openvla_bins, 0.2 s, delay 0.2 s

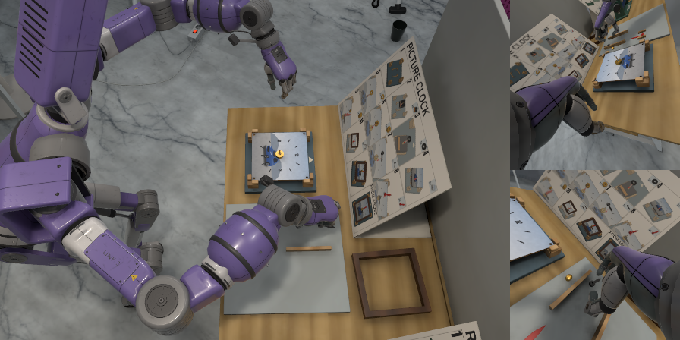R 149 124 1083, 3 50 87, 94 -31 14, 22, tips 16 21 106, 17 72 108, 6 44 74, -10 40 66. L 66 -225 1246, 4 51 86, -64 -65 41, 16, tips 15 -25 125, 15 -68 125, 6 -43 74, -10 -41 66. Base. Camera 1043, -4 -50 -86

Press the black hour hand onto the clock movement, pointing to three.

128 128 128 128 128 128 57 128 128 128 128 128 128 128 128 128 128 128 128 128 128 128 128 128 128 41 128 128 128 128 128 128 128 128 128 128 128 128 128 128 128
